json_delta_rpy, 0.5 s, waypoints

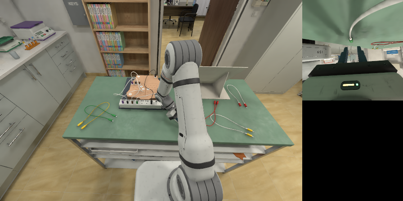R 397 -61 44, -51 -65 -57, 79 -61 0, 28. Base. Head 0 48. Camera 3 150 690, 67 0 -74, 0 -100 0

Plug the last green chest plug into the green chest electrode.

{"arm": {"position": {"x": -2.7, "y": 3.0, "z": -30.3}, "rotation": {"roll": 0.2, "pitch": -0.2, "yaw": 0.1}}, "base": {"forward": 0.2, "left": 0.0, "turn_left": 0.0}}
